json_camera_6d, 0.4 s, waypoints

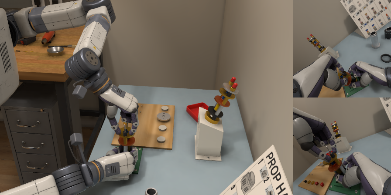R -60 160 949, 15 -15 98, 99 -4 -16, 7, tips 22 31 124, 17 63 125, 6 43 72, -10 40 64, -21 39 58. L -62 95 900, 2 87 49, -99 -4 10, 11, tips 15 -29 124, 15 -65 125, 7 -44 66, -10 -41 60, -22 -40 54. Base. Camera 1475, 1 -87 -50
{"right": {"position": [-0.060, 0.160, 0.949], "rotation": [-0.063, -0.988, -0.141, 0.986, -0.040, -0.159], "gripper": 0.007, "thumb": [0.022, 0.031, 0.124], "index": [0.017, 0.063, 0.125], "middle": [0.006, 0.043, 0.072], "ring": [-0.010, 0.040, 0.064], "little": [-0.021, 0.039, 0.058]}, "left": {"position": [-0.062, 0.095, 0.900], "rotation": [-0.108, 0.492, -0.864, -0.994, -0.038, 0.102], "gripper": 0.011, "thumb": [0.015, -0.029, 0.124], "index": [0.015, -0.065, 0.125], "middle": [0.007, -0.044, 0.066], "ring": [-0.010, -0.041, 0.060], "little": [-0.022, -0.040, 0.054]}, "base": [0.000, 0.000, 0.000]}

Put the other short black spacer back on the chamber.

{"right": {"position": [-0.061, 0.171, 0.956], "rotation": [-0.047, -0.991, -0.126, 0.989, -0.029, -0.146], "gripper": 0.008, "thumb": [0.015, 0.030, 0.124], "index": [0.015, 0.063, 0.125], "middle": [0.006, 0.043, 0.072], "ring": [-0.010, 0.040, 0.064], "little": [-0.021, 0.039, 0.058]}, "left": {"position": [-0.060, 0.087, 0.896], "rotation": [-0.108, 0.492, -0.864, -0.994, -0.040, 0.101], "gripper": 0.011, "thumb": [0.015, -0.028, 0.124], "index": [0.015, -0.065, 0.125], "middle": [0.006, -0.044, 0.073], "ring": [-0.010, -0.040, 0.065], "little": [-0.021, -0.039, 0.059]}, "base": [0.000, 0.000, 0.000]}
